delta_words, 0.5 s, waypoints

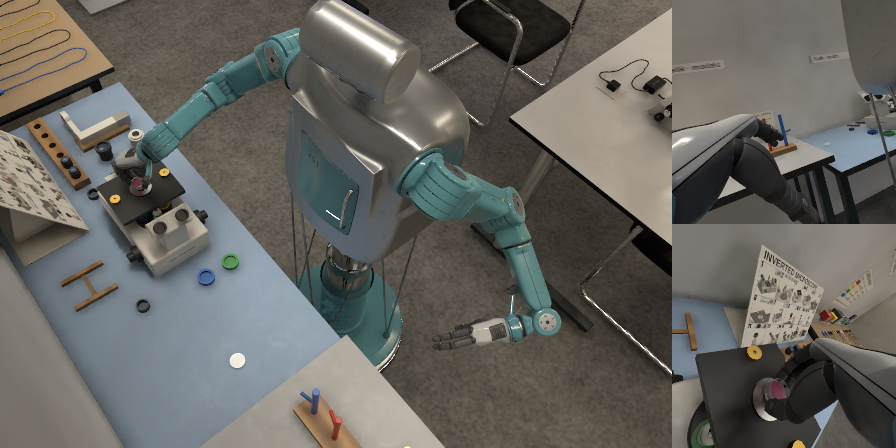R -457 1280 946, 0 100 0, -94 0 35, 28, tips 16 24 125, 22 68 126, 4 67 125. L 351 1320 549, -72 67 16, 64 55 54, 96, tips 15 12 123, 21 -106 124, 4 -106 125. Base. Camera 1471, 5 84 54, 100 -6 0

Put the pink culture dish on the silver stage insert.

R right 3 down 5 tipnear 4 tipleft 2 close 15t500508499i500495499m500497499 L right 0 B500500500
